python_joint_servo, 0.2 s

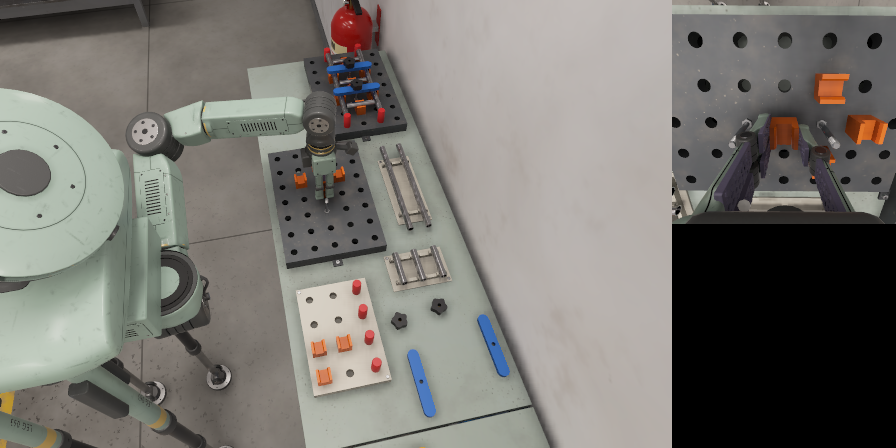R joints -96 108 76 107 68 97 -14, 576 285 72, 0 0 -100, 0 100 0, 29. Torso joints 581. Base. Camera 462 -431 1006, 11 54 -84, 98 -20 0
arm.servo_j([-1.681, 1.894, 1.334, 1.865, 1.188, 1.691, -0.246])
arm.gripper.move(0.029)
torso.move(0.581)
base.move(0.000, 0.000, 0.000)

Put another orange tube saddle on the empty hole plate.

arm.servo_j([-1.682, 1.886, 1.343, 1.873, 1.197, 1.683, -0.249])
arm.gripper.move(0.001)
